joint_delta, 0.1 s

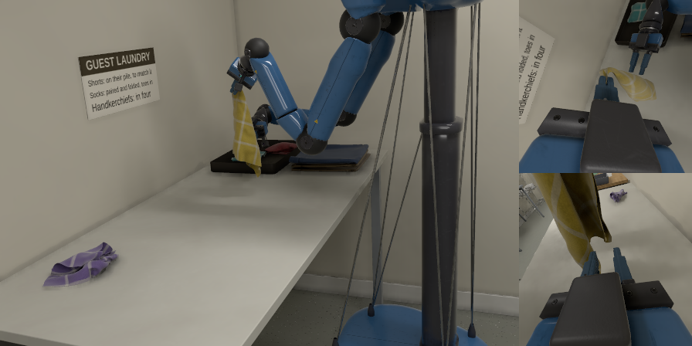R joints 2 21 75 72 -92 -84, 572 -18 177, 3 95 -31, 100 -3 0, 30. L joints -4 20 135 29 -105 -65, 543 78 388, 62 -52 -59, -75 -20 -63, 2. Torso joints 728. Base. Camera -262 1768 601, 39 -88 -27, -92 -38 -8

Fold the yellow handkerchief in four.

R480501487499523494500 L500500500500500500498 B500500500
